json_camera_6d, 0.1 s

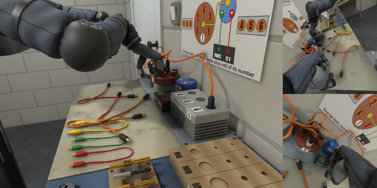R 41 -53 696, 6 96 26, 100 -5 -4, 6, tips 18 32 107, 18 61 108, 7 44 74, -10 40 66, -22 39 59. L -174 -174 949, -9 96 28, -54 -28 79, 15, tips 17 -26 107, 17 -68 108, 7 -43 74, -10 -40 66, -22 -39 60. Base. Camera 321, -6 -93 -37
{"right": {"position": [0.041, -0.053, 0.696], "rotation": [0.020, -0.263, 0.965, 0.998, -0.054, -0.035], "gripper": 0.006, "thumb": [0.018, 0.032, 0.107], "index": [0.018, 0.061, 0.108], "middle": [0.007, 0.044, 0.074], "ring": [-0.010, 0.040, 0.066], "little": [-0.022, 0.039, 0.059]}, "left": {"position": [-0.174, -0.174, 0.949], "rotation": [-0.837, 0.081, -0.540, -0.539, -0.284, 0.793], "gripper": 0.015, "thumb": [0.017, -0.026, 0.107], "index": [0.017, -0.068, 0.108], "middle": [0.007, -0.043, 0.074], "ring": [-0.010, -0.040, 0.066], "little": [-0.022, -0.039, 0.060]}, "base": [0.000, 0.000, 0.000]}

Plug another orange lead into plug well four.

{"right": {"position": [0.021, -0.041, 0.718], "rotation": [0.192, -0.401, 0.896, 0.979, 0.011, -0.204], "gripper": 0.005, "thumb": [0.018, 0.032, 0.107], "index": [0.018, 0.062, 0.108], "middle": [0.007, 0.044, 0.074], "ring": [-0.010, 0.040, 0.066], "little": [-0.021, 0.039, 0.060]}, "left": {"position": [-0.174, -0.175, 0.949], "rotation": [-0.837, 0.082, -0.540, -0.539, -0.284, 0.793], "gripper": 0.015, "thumb": [0.017, -0.026, 0.107], "index": [0.017, -0.068, 0.108], "middle": [0.007, -0.043, 0.073], "ring": [-0.010, -0.040, 0.066], "little": [-0.021, -0.039, 0.060]}, "base": [0.000, 0.000, 0.000]}
